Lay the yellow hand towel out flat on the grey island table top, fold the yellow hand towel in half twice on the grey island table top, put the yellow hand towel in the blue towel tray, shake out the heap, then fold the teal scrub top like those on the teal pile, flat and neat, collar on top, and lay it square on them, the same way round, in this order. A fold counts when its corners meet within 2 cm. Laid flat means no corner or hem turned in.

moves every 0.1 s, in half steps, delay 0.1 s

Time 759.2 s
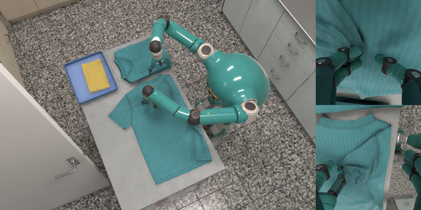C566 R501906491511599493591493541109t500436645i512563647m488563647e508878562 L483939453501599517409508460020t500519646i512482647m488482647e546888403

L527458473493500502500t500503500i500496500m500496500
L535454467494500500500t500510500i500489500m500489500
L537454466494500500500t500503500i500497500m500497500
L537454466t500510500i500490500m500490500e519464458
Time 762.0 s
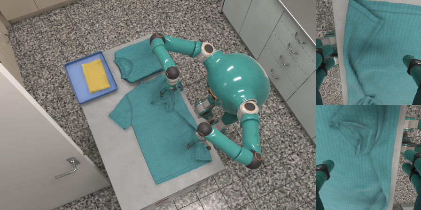C566 R517905452500600500591500541109t500436645i512563647m488563647e497869520 L552905372500600500409500459110t500564645i512437647m488437647e614873338

L496544483500520500500t500490500i500509500m500509500
L496552480500524500500t500488500i500512500m500512500
L495550482500524500500i500512500m500512500
L495552482499524501500t500495500i500512500m500512500e513512495
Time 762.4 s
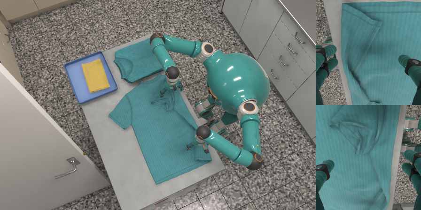C566 R517905452500600500591501541109t500436645i512563647m488563647e497869520 L552913369500600500405500470094t500556646i512445647m488445647e616876337

L495552482499524501500t500496500i500512500m500512500
L495552482500524500500t500495500i500512500m500512500
L495554482500524500500t500493500i500512500m500512500
L495552479500524500500t500491500i500512500m500512500
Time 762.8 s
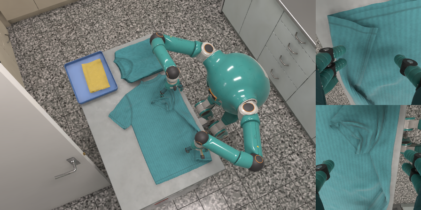C566 R517905452500600500591501541109t500436645i512563647m488563647e497868521 L551925364500600500401500490071t500549646i512461647m488461647e618880335

L496548480500522500500t500491500i500512500m500512500
L497538489499514501500t500490500i500512500m500512500
L498528496t500488500i500505500m500505500
L500522500t500488500i500505500m500505500
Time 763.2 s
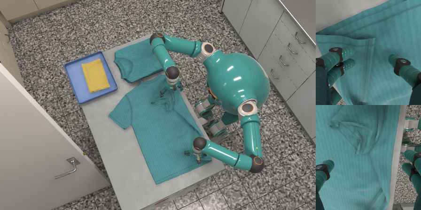C566 R517905452500600500591501541109t500436645i512563647m488563647e497868521 L550935361500600499400500503046t500537646i512475647m488475647e619883334

L500520500t500488500
L500520500t500498499i500504499m500504499
L501520499t500494498i500508498m500508498
L500520500t500498500i500501500m500501500
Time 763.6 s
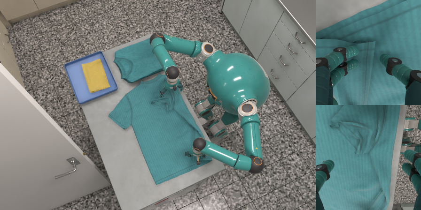C566 R517905452500600500591501541109t500436645i512563647m488563647e497868521 L550939361500600499400500503031t500527645i512478646m488478646e620885334

L499520501t500491498i500504499m500504499
L499514501t500499501i500496501m500497501
Li500497501m500497501
hold
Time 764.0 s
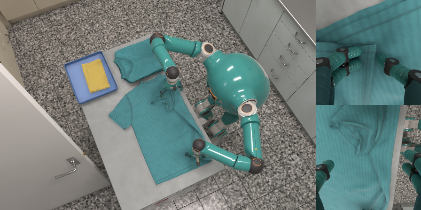C566 R517905452500600500591501541109t500436645i512563647m488563647e497868521 L550943361500600499400500503024t500522645i512480646m488481646e619886334

hold
Li500498500
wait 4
L503502500501500499500t500498500i500501500m500501500
L503504500t500495500i500504500m500505500
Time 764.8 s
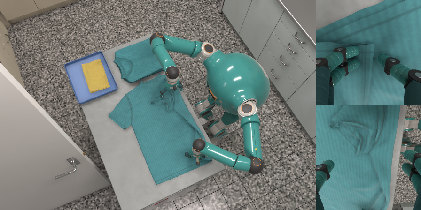C566 R517905452500600500591501541109t500436645i512563647m488563647e497868521 L550943361500600499400500503028t500523645i512478646m488479647e619886334

L506504500
L506502500t500495500i500508500m500505500
L504500501t500495500i500504500m500505500
L501498501t500495500i500504500m500504500
